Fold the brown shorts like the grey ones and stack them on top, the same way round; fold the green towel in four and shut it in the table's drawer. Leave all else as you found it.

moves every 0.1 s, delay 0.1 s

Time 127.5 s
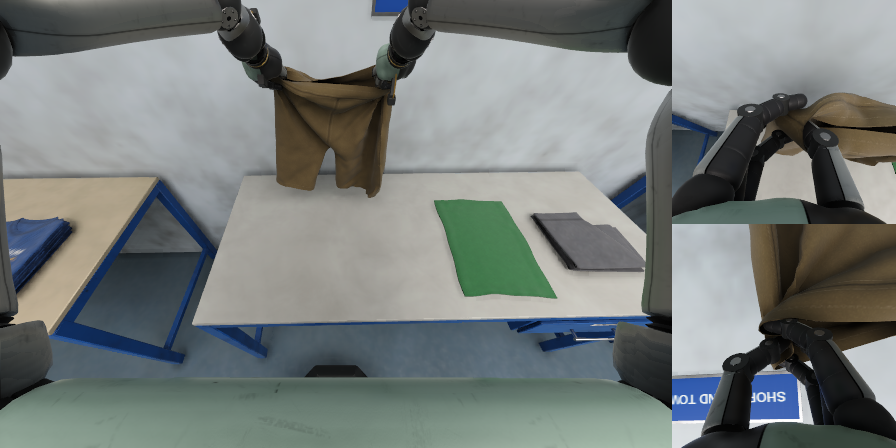C552 R536559432500558582400500501000t500498641i523488640m500512650r477488640e578507310 L458559432500557582600501500000t500498642i523514639m500487651r477514639e419507310 E500552

R500510520505500500500e491525513 L499510520505500500500
R501511517506500500500 L500510518506500500500e508522512
R502512513506500500500 L500511513506500500500e502524511
R501512509505500500500 L500512508505500500500
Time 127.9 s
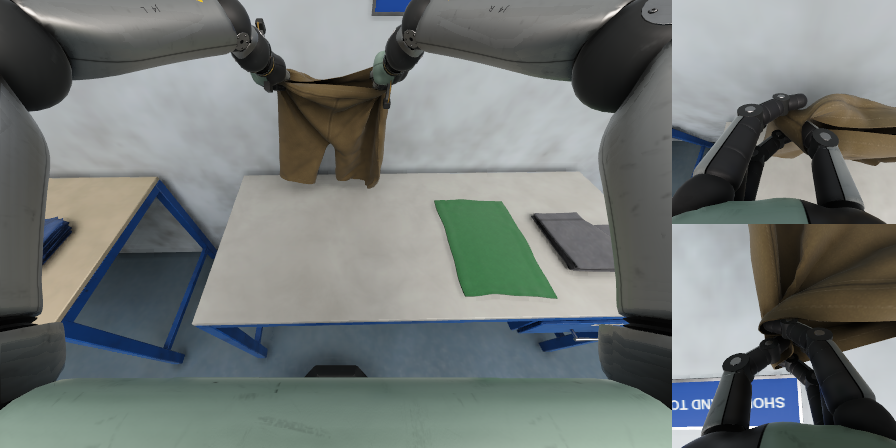C552 R536564441500551586400500501000t500498641i523488641m500512650r477488640e575515314 L458564442500551586600501500000t500498642i523514639m500487651r477514639e421515314 E500552

R500512502504500500500 L499513502504500500500
R500515497503500500500 L499515497503500500500
R501517493 L500517493
R501520489 L501520490
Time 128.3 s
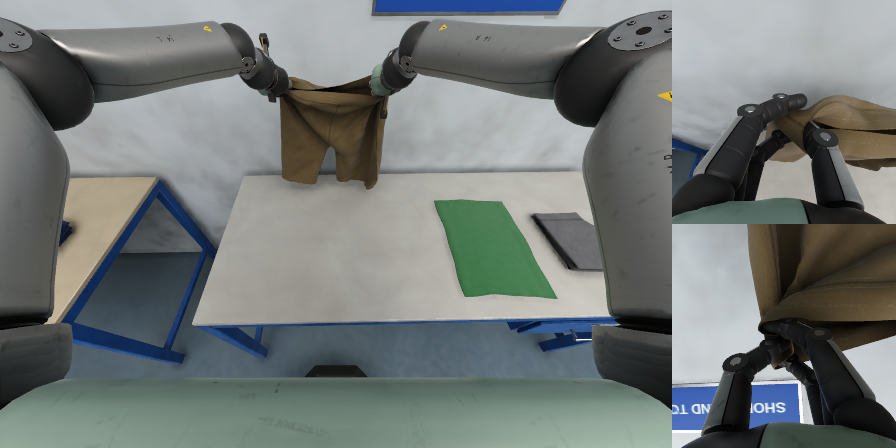C552 R537571443501547588400499501000t500498641i523488640m500512650r477488640e577519315 L458571443500547588600500500000t500499642i523514639m500487651r477514639e419519315 E500552

R501521487 L500521487
R500521486 L500521486
R500519486 L500519485
R501517485499500500500 L500517485499501500500
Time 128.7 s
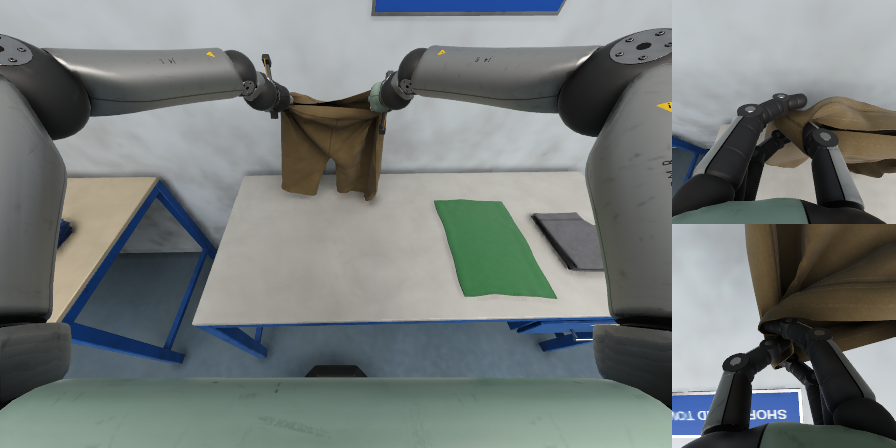C552 R536580438501547588400499501000t500498641i523488641m500512650r477488640e581522315 L458580438500547588600500500000t500498642i523514639m500487651r477514639e415522315 E500552

R501516484498500499500e502503500 L499515484498501500500
R501514483498500499500e502502500 L500514483498500500500
R499514482498500500500e504503499 L500514482498500500500t500481486
R500514482498500500500e505504499 L500514481498500500500
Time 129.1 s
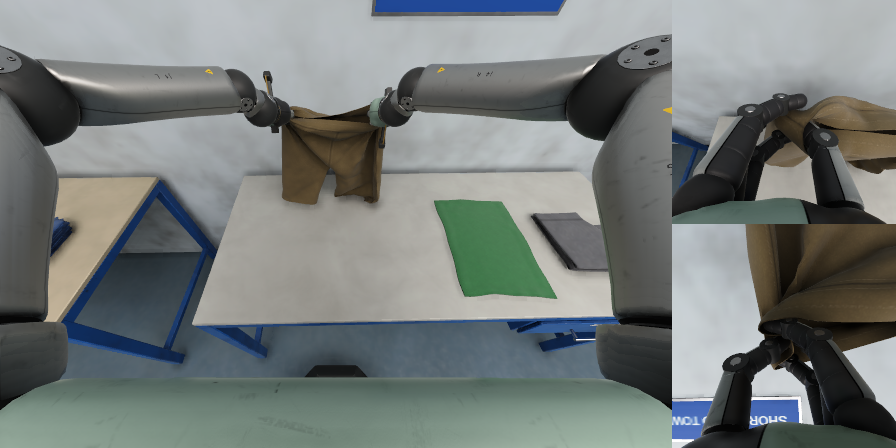C552 R537588431501549587400500501000t500498641i523488640m500512650r477488640e584522315 L458588432500549587600500499000t500498642i523514639m500487651r477514639e411523314 E500552

R500513481498500500500e505503499 L500513480498500500500
R501512480498500500500e506503499 L500512480498500500500
R501511479e505502499 L500511480498500500500
R500511479498500500500 L500510479498500500500
